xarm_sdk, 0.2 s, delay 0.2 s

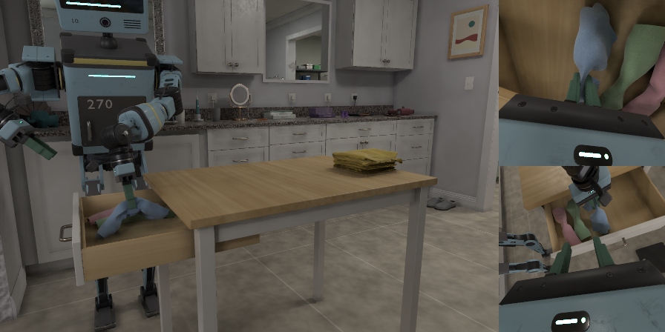R 522 -222 884, 10 71 -69, 99 -13 0, 42. L 614 -23 726, 23 11 -97, -97 1 -23, 9. Base. Camera 1630 -150 1017, -87 45 -18, 46 89 -1
right.set_servo_cartesian([522.2, -222.3, 883.8, 179.8, -46.1, 82.5])
right.set_gripper_position(323)
left.set_servo_cartesian([614.2, -23.4, 725.6, -166.9, 6.0, -88.9])
left.set_gripper_position(67)
base.move(0.0, 0.0, 0.0)

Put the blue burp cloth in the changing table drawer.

right.set_servo_cartesian([522.1, -222.4, 883.8, 179.8, -46.1, 82.5])
left.set_servo_cartesian([614.4, -16.9, 716.2, -166.7, 7.2, -88.5])
base.move(0.0, 0.1, 0.0)
